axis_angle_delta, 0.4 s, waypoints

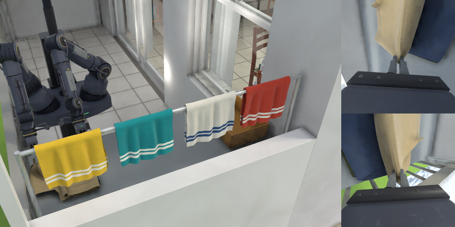R 462 -256 923, 58 0 -82, 82 0 58, 10. L 463 -17 924, 58 0 -82, -82 0 -58, 7. Base. Camera 1859 -194 2143, -72 34 -60, 43 90 0

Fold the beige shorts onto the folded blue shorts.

right position: -2.4 0.3 -2.3; rotation: 0.07 -1.00 -0.01 3.8; gripper: 0.6
left position: -2.4 0.3 -2.2; rotation: 0.03 -1.00 -0.01 3.7; gripper: 0.5
base: 0.0 0.0 -0.1
